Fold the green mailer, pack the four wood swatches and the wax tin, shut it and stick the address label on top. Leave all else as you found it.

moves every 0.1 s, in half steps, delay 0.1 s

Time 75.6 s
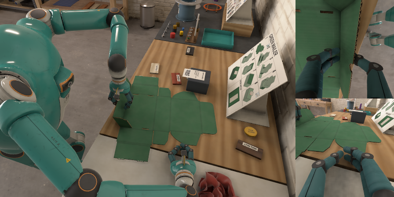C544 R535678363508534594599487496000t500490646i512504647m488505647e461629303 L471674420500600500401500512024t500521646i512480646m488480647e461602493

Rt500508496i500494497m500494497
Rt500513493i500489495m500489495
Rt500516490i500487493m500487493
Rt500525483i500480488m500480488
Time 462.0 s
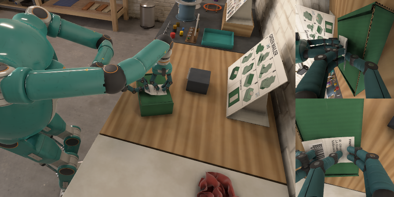C544 R517662437500600500599500514010t500486645i512513647m488513647e472602378 L498659436587547512453588494000t500508643i512495645m488495645e442641502

Lt500493497i500506497m500506497
Rm500501500 Lt500498499i500502499m500502499
Lt500501500i500499500m500499500
L502498500t500502500i500498500m500498500
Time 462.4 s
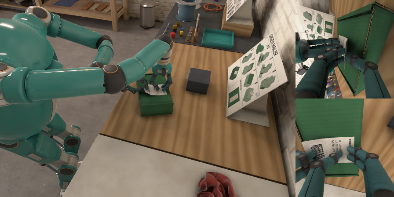C544 R517662437500600500599500514010t500486645i512513647m488512646e472602378 L498659436587547512453588494000t500508643i512495645m488495645e442641502

Ri500499500 Lt500502500i500498500m500498500
hold
Lt500504500i500496500m500496500
Lt500509501i500491501m500491501
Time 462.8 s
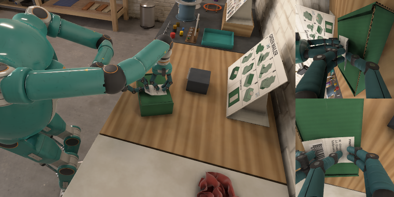C544 R517662437500600500599500514010t500486645i512513646m488513646e472602378 L498659436587547512453588494000t500511643i512493645m488493645e442641502

Lt500509501i500492501m500492501
Rt500499500 L500500500t500512502i500491501m500491501
L500500500t500512502i500494501
Rm500502501 Lt500512503
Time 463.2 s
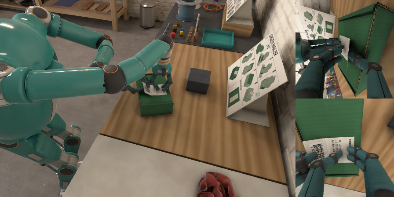C544 R517662437500600500599500514010t500486645i512513646m488513646e472602378 L498658436587547512453588494015t500517644i512485646m488485646e442640502

Lt500511502
Ri500500501
Rt500501500 Lm500499500
hold
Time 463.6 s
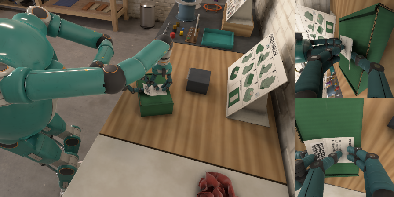C544 R517662437500600500599500514010t500485645i512513646m488513646e472602378 L498658436587547512453588493025t500524645i512481646m488481646e442640502

hold
L496504500t500506501
L492500499
L488500497t500504501
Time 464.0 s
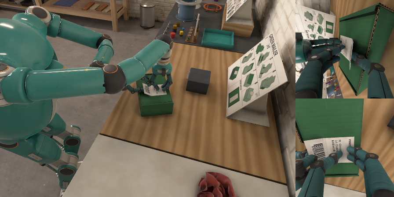C544 R517662437500600500599500514009t500486645i512513647m488513646e472602378 L498658436587547512453588493027t500525646i512481646m488481646e442640502

L482500497
Ri500502501 L478500497t500501500
Ri500504501m500504502 L476500496t500499500e502500498
L474500496
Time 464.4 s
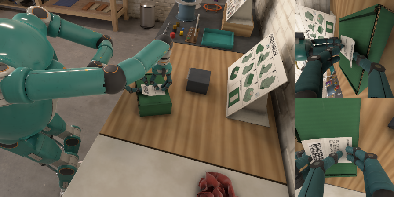C544 R517662438500600500599500514007t500486645i512510646m488511646e472602378 L496657435587547512453588494030t500528647i512481646m488481646e442641502

Ri500506502m500505502 L474498498t500497499
Rm500507503 L482498499t500496499
Rm500505502
Rm500505502 Lt500496499
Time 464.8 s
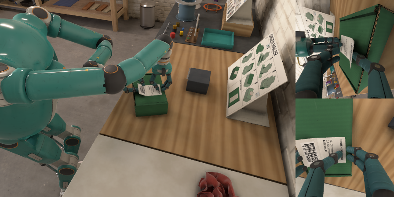C544 R517662438500600500599500514009t500486645i512512646m488512646e472602378 L491657435587547512453588494028t500526646i512481646m488481646e442641502

hold
Lt500497499
Ri500504501
Rm500506502 L500500500500500502500
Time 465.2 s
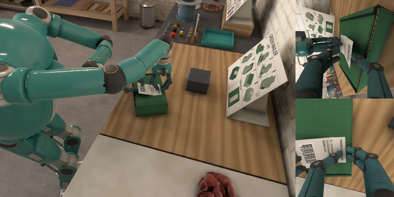C544 R517661438500600500599500514009t500486645i512512646m488512647e472602378 L491657435587547512453588494024t500522646i512481646m488481646e442641502

R502508500 L502500500499500512500
L504498500497500522500
R504510500 L506500500496500530500
Rt500499500 L506502500496500532500t500500499
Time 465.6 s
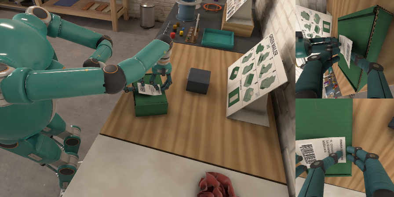C544 R517662438500600500599500514009t500486645i512513646m488512646e472602378 L491657435583554511446584493023t500521645i512481646m488481646e442641501

Rm500507502 L506502500496500532500
L508502501496500534500e509486493
Ri500504502 L508502503496500534500t500500501e511482493
L508502503494500532500t500499501e512476497
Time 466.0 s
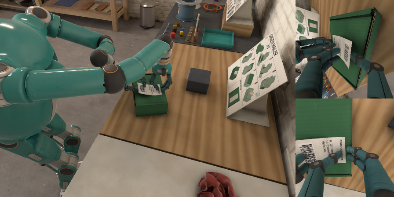C544 R517662438500600500599500514010t500485645i512513646m488512646e472602378 L492658435568573510428568491023t500521644i512481646m488481646e443639500

Rm500507502 L506504500494500530500e516470501
Rt500501500 L506504500496500526500e516466501
Rm500507502 L504504500499500516500e510478501
L502500500500500506500
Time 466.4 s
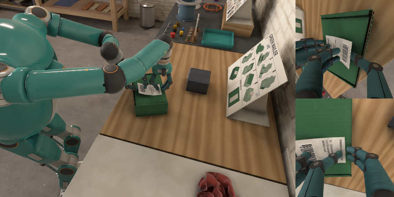C544 R517662438500600500599500514010t500485645i512513646m488513646e472602378 L493659435550586507414551489023t500520645i512481646m488481646e446633499

Ri500505502
hold
L502502500500500502500
L502504500497500510500e506486502
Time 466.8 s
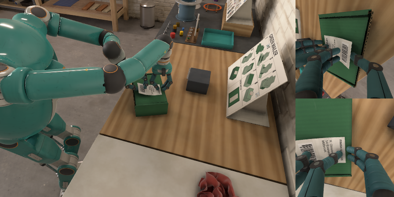C544 R517662438500600500599500514010t500486645i512513646m488513646e472602378 L493659435548588507413548489022t500520645i512481646m488481646e447632499

Rt500500501 L500506502497500518500e510472507
Rm500506503 L498506502497500522500e512466505
L496504500496500524500e510468503
Ri500505502 L494502500497500520500e508474501
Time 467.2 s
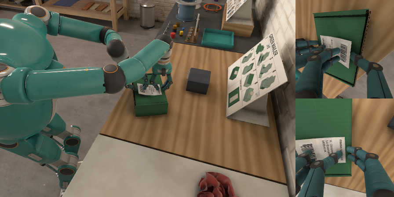C544 R517661438500600500599500514010t500486646i512513647m488514647e472602378 L492660435538592505408538488022t500520645i512481646m488481646e449627500

Rm500505502 L492502499497500516500e506482500
R500510498m500505502 Le504490500
hold
Rt500500499m500504502
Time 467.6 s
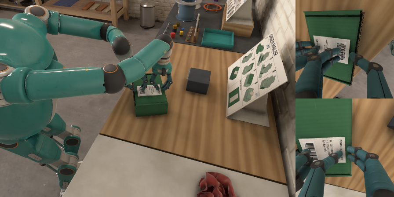C544 R517661438500600500599500514011t500486646i512514647m488514647e472602378 L490660435527596504405527487022t500520645i512481646m488481646e450623500

hold
L500500500500500502500t500505500i500495500m500496500
Ri500503501 L492500501499502508500m500495500
Rm500503501 L484500501497502512500m500496500e502488506
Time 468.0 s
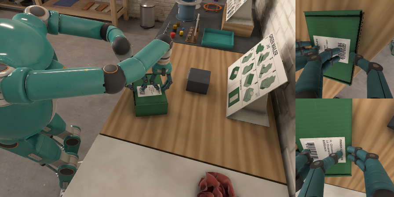C544 R517661438500600500599500514011t500486645i512514647m488514647e472602378 L490660435527596504405527487024t500521645i512480646m488480646e450623500

L482506499498500500500t500505500i500494500m500494500e501482516
L486512499501500486500e499482518
Ri500503501 L490520499503500478500t500504500i500496500m500496500e497496516
L494522500504500476500t500501500i500499500m500499500
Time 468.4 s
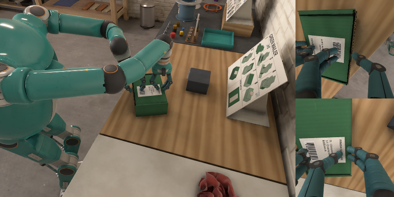C544 R517661438500600500599500514010t500486645i512513647m488514647e472602378 L487661435527596503405528488037t500527645i512474647m488474646e450620503

Rm500503501 L496520500503500480500
L500514502503500484500t500498500i500502500m500502500
Rm500502501 L502510500501500488500t500496499i500503500m500503500
L504506500501500492500t500497500i500503500
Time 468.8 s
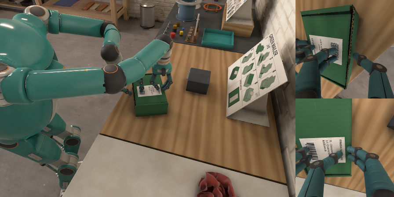C544 R517661438500600500599500514010t500486645i512514647m488514647e472602378 L486665435542591505410542489039t500528646i512473647m488473646e449622505

L504504500501500492500t500496499i500503499m500503499
Ri500502501 L504504498501500492500t500490497i500508498m500507498
L504504498503500490500t500485495i500511497m500511497
L506504498503500490500t500490497i500507498m500506499
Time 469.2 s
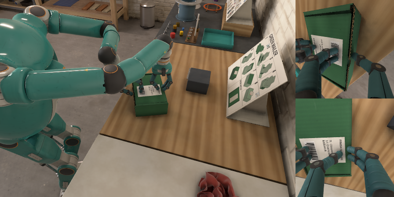C544 R517661438501600500599499514010t500486645i512514647m488514647e472602378 L487666435547588506413548489031t500525645i512476646m488477645e449623505

L504504498500500494500t500496500i500503500m500501501
Rm500501501 Lt500498500i500500501m500499501
hold
Rm500500501 L506504500500500500500
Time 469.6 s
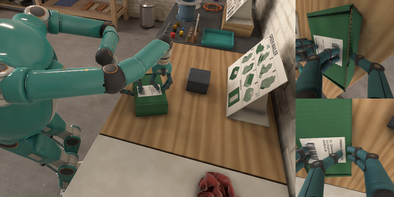C544 R517661438501600500599499514011t500486645i512514647m488514647e472602378 L487666435552585506415552489025t500522645i512480645m488480645e449623505

hold
Ri500501500 L504502500
Rm500500501 L502500500t500499500i500498501m500498501
L500494500t500503501i500495501m500495501
Rm500500501 L500484500t500507501i500492501m500493501
Ri500500501m500500501 L498472502t500505501i500494501
R498502500500502502500 L494464502t500505500i500495500m500495500e506476500
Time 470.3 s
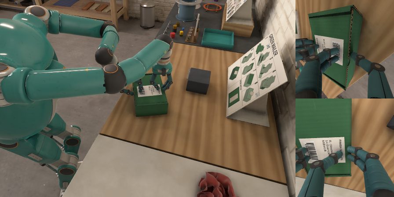C544 R517661438501600500599499514010t500486645i512514647m488513647e472602378 L487664435552585506415552489032t500525645i512476646m488476646e449623505

R498494502 L490458505500502502500e507458509
R492490501500502500500 L484460527500504506500e500448532
R486486499500500496500i500499499m500500499 L479462551499506510500e488456555
R472490496500500494500e504488466 L473468572499508512500e473472574
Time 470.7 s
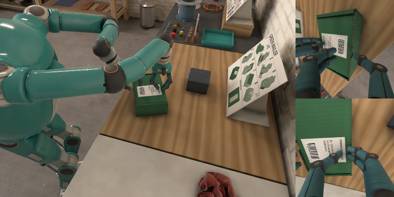C544 R516660438500600500599500513010t500486645i512514648m488513648e472602378 L484656437551586505414551491041t500530645i512472647m488471646e450615508

R460496495501500492500m500500499 L472472586499510514500e460478588
R456500495503500492500 L474476588501508512500e452478587
R458506495502500494500 L476480587501508512500
R466506496500500496500 L479480581499508512500
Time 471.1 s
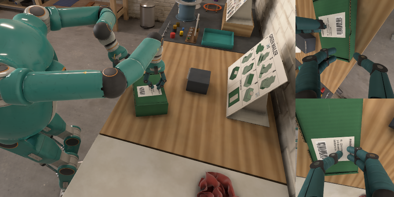C544 R509659437506600501599494513010t500486645i512513647m488513647e473600369 L479649454543590502410543496042t500530645i512471646m488471646e442609526

R474514494 L479482579499506512500
R486514497500500500500 L481482579499506510500
R494514500 L485484577501506510500
R496512500 L487486567501506508500
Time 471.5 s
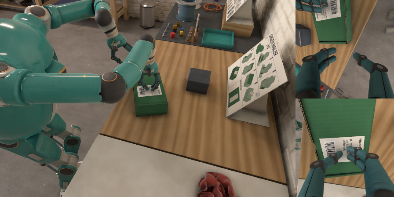C544 R504661436509600501599491513010t500486645i512513647m488513647e473601366 L474645472536593500407536501042t500530645i512471646m488471646e429605541

R498510502 L488490555500504506500
L491494540500502506500
Rt500498501 L494496528500502504500
Rt500497502 L497498514
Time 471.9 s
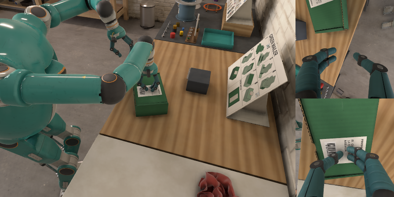C544 R503662436508600501599491513008t500488644i512513647m488513647e473602366 L471642484531595498405531504042t500530645i512471646m488471646e419601549

hold
Rt500496502
Rt500496502
Rt500492502i500503500m500503500
R502508500
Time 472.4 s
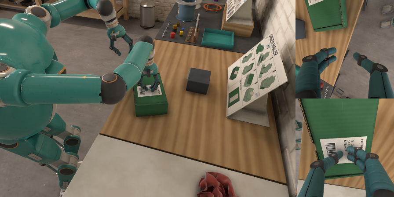C544 R503662436508600501599492513009t500488645i512513647m488513647e473602366 L471642485531595498405531505042t500530645i512471646m488471646e417601551

R502508500500500502500t500489502i500504500m500504500
Rt500486503i500505500m500505500
Rt500486503
Rt500481502i500508500m500507500
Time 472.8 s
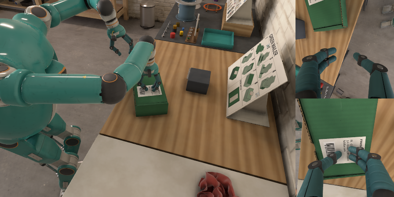C544 R504662436508600501599492513018t500483645i512518646m488518647e473602366 L471642485531595498405531505042t500530645i512471646m488471646e417601551

R498508500t500484502i500504500m500504500
Rt500478501i500509500m500509500
R498508500500500502500t500483501i500504500m500505500
Rt500478500i500510500m500510500
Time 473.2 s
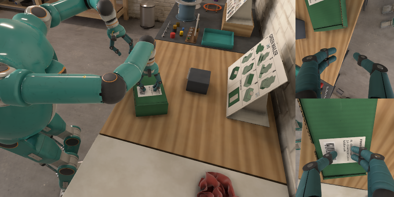C544 R504662436507600501599493513038t500470645i512525647m488525647e473602366 L471642485531595498405531505042t500530645i512471646m488471646e417601551

R500510500t500484500i500506500m500506500
R500508498498500500500t500482499i500510500m500510500
R498508498t500486499i500508500m500508500
R498508500t500485499i500510500m500510500
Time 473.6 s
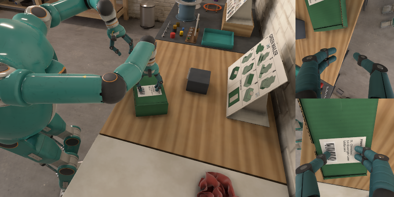C544 R504662436506600501599494512064t500452645i512534647m488534647e473602366 L471642485531595498405531505042t500530645i512471646m488471646e417601551

R500506500500500500500i500511500m500511500
Rt500500501i500514500m500514500
R502506500500500502500t500507502i500513500m500514500
R502504500t500506501i500515499m500515499
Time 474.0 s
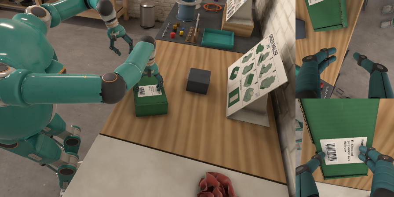C544 R503662436506600501599494512085t500443644i512545646m488545646e473602366 L471642485531595498405531505042t500530645i512471646m488471646e417601551

Rt500505501i500512499m500512499
Rt500503501i500505500
R502502498i500498501m500499501
Rm500496501
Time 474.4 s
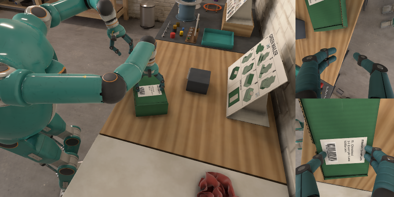C544 R503662437505600501599495512096t500445645i512557646m488558646e473602367 L471642485531595498405531505042t500530645i512471646m488471646e417601551

Rt500504501m500495501
Rt500504500i500498500
R502504498
Rt500505500i500498500m500498500
R502498498t500503500i500498500m500497500
R500492498t500507500i500495500m500494500
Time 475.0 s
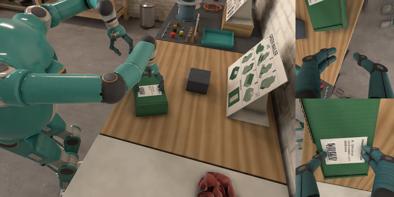C544 R503662436505600501599495512090t500446645i512553647m488553647e473602367 L471642485531595498405531505042t500530645i512471646m488471646e417601551

R498488500t500511500i500491500m500490500
R494486500500500498500t500507500i500493500m500493500
R490490499t500498500i500498500m500498500
R488496499500500498500t500503500i500492500m500492500
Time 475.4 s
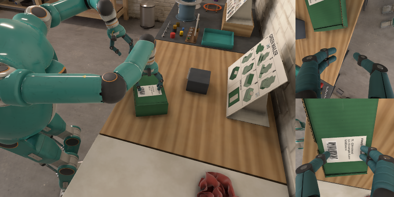C544 R503660436506600501599494512072t500456645i512545647m488545647e473601366 L471642485531595498405531505042t500530645i512471646m488471646e417601551

R488502499500500498500t500507500i500488500m500488500
R490506499500500498500t500510500i500488500m500488500
R494508500t500511500i500488500m500488500
R496508500t500512500i500488500m500488500
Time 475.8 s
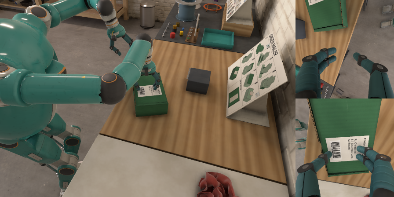C544 R500660436507600501599493512058t500460646i512536647m488535647e473601365 L471642485531595498405531505042t500530645i512471646m488471646e417601551

R496510500t500512500i500488500m500488500
R498512500t500512500i500488500m500488500
R498512500t500511500i500494500m500495500
R500510500t500505500i500495500m500495500
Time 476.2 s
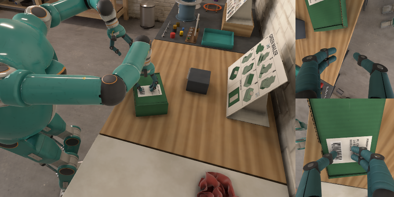C544 R499662436507600501599493512031t500474646i512522647m488522647e473602364 L471642485531595498405531505042t500530645i512471646m488471646e417601551

Rt500506500
Rt500503499i500497499m500497499
R504510498500500498500t500508498i500494498m500494498
Rt500511496i500491497m500492497
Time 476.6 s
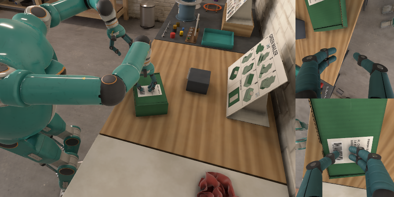C544 R499662436507600501599493513022t500478646i512518647m488517647e473602364 L471642485531595498405531505042t500530645i512471646m488471646e417601551

R502510498t500511497m500493498 L502500500
R502506500t500507498
R500494500t500501500i500500501m500500501
R500482500t500494503i500506502m500506502
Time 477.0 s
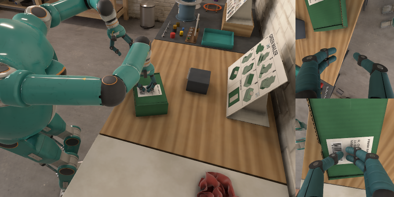C544 R499663436507600501599492513003t500489642i512510644m488510644e473602364 L471642485531595498405531505042t500530645i512471646m488471646e417601551

R500470498500498500500t500490503i500510502m500510502
R499466492500496500500t500491503e501474490
R496462474500492498500t500492501i500508501m500508501
R491462453498488496500
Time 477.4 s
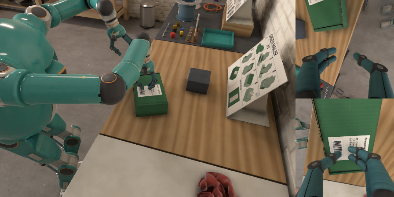C544 R499657435508600501599492514019t500482645i512517646m488517646e473599363 L471642485531595498405531505042t500530645i512471646m488471646e417601551

R487462427498486494500t500495500i500506500m500505500
R482466409498484494500t500496500i500504500m500504500
R478470408498484496500t500496500i500504500m500504500
R475474420498484498500t500496500i500504500m500504500
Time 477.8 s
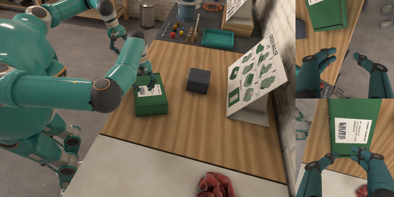C544 R496649421512599501596488524031t500475645i512523646m488523647e471594348 L471642485531595498405531505042t500530645i512471646m488471646e417601551

R479478422498484498500
R483478419498486498500t500497500i500503500m500504500e463478421
R482480417498486498500i500502500
R481482423498486496500t500498500i500502500
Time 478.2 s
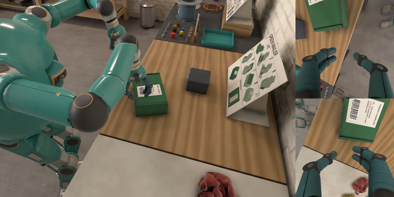C544 R492644403515599502593486535039t500471645i512527646m488527647e464591330 L471642485531595498405531505042t500530645i512471646m488471646e417601551

R482490435498488498500
R488490447498490498500t500499500i500502500m500501500
R493494459498494500500t500499500
R494498470498496500500
